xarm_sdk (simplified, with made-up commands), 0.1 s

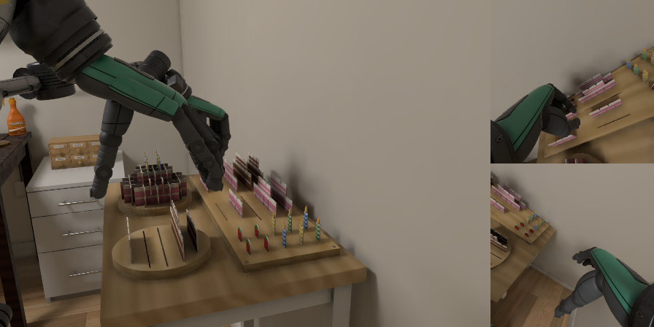R 432 -244 214, 0 0 -100, 100 0 0, 96, tips 15 -12 123, 21 106 124, 4 106 125, -13 107 122, -28 104 102. L 602 198 123, 9 -1 -100, -99 -9 -9, 4, tips 15 -33 124, 16 -60 125, 6 -44 74, -10 -40 66, -22 -39 59. Base. Camera 399 -671 355, 29 92 -28, 95 -30 -1
right.set_servo_cartesian([432.4, -244.2, 214.1, -180.0, 0.0, 90.0])
right.set_gripper_position(850)
right.move_thumb(14.9, -11.9, 123.1)
right.move_index(21.1, 105.6, 124.2)
right.move_middle(3.9, 106.2, 125.3)
right.move_ring(-12.6, 106.7, 121.6)
right.move_little(-28.2, 104.3, 102.2)
left.set_servo_cartesian([602.4, 197.7, 122.8, -174.6, -1.0, -85.0])
left.set_gripper_position(32)
left.move_thumb(14.8, -33.4, 124.1)
left.move_index(15.8, -60.3, 125.5)
left.move_middle(6.4, -43.8, 74.1)
left.move_ring(-9.6, -40.2, 65.5)
left.move_little(-21.6, -39.2, 59.1)
base.move(0.0, 0.0, 0.0)

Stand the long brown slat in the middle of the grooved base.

right.set_servo_cartesian([432.4, -244.3, 213.9, -180.0, 0.0, 90.0])
left.set_servo_cartesian([633.9, 240.5, 123.0, -174.6, -0.8, -85.3])
left.set_gripper_position(34)
left.move_thumb(14.8, -33.2, 124.1)
left.move_index(15.7, -60.3, 125.5)
left.move_middle(6.2, -43.8, 73.8)
left.move_ring(-9.6, -40.1, 65.3)
left.move_little(-21.2, -39.2, 58.7)
base.move(0.0, -0.2, 0.0)
